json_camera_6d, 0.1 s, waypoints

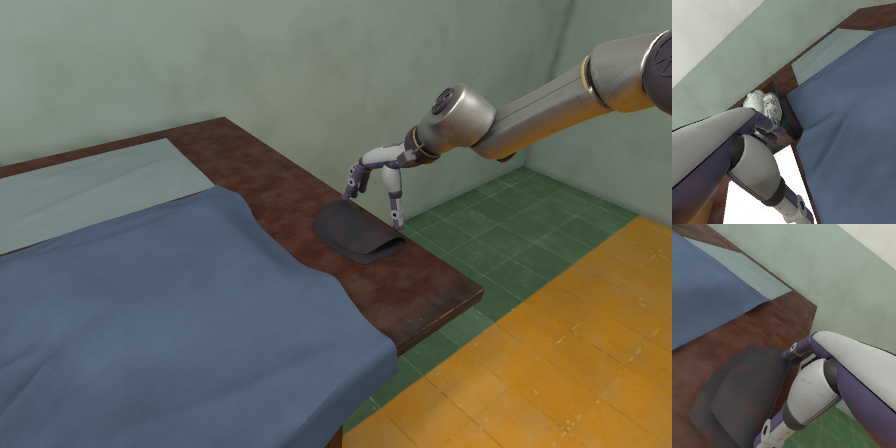R 71 -32 846, -11 83 55, -67 -47 58, 106, tips 17 -13 136, 28 115 137, 5 116 138, -18 116 134. L -391 151 327, -3 83 56, 69 42 -59, 106, tips 17 12 136, 28 -115 137, 5 -116 138, -18 -116 134. Camera 502, 3 -83 -56
{"right": {"position": [0.071, -0.032, 0.846], "rotation": [-0.733, 0.305, -0.607, -0.671, -0.467, 0.576], "gripper": 0.106, "thumb": [0.017, -0.013, 0.136], "index": [0.028, 0.115, 0.137], "middle": [0.005, 0.116, 0.138], "ring": [-0.018, 0.116, 0.134]}, "left": {"position": [-0.391, 0.151, 0.327], "rotation": [0.724, -0.373, 0.580, 0.689, 0.423, -0.588], "gripper": 0.106, "thumb": [0.017, 0.012, 0.136], "index": [0.028, -0.115, 0.137], "middle": [0.005, -0.116, 0.138], "ring": [-0.018, -0.116, 0.134]}}

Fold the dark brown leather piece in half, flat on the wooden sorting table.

{"right": {"position": [0.071, -0.020, 0.856], "rotation": [-0.736, 0.305, -0.604, -0.668, -0.471, 0.576], "gripper": 0.106, "thumb": [0.017, -0.013, 0.136], "index": [0.028, 0.115, 0.137], "middle": [0.005, 0.116, 0.138], "ring": [-0.018, 0.115, 0.134]}, "left": {"position": [-0.391, 0.151, 0.327], "rotation": [0.724, -0.373, 0.580, 0.689, 0.423, -0.588], "gripper": 0.106, "thumb": [0.017, 0.012, 0.136], "index": [0.028, -0.115, 0.137], "middle": [0.005, -0.116, 0.138], "ring": [-0.018, -0.116, 0.134]}}
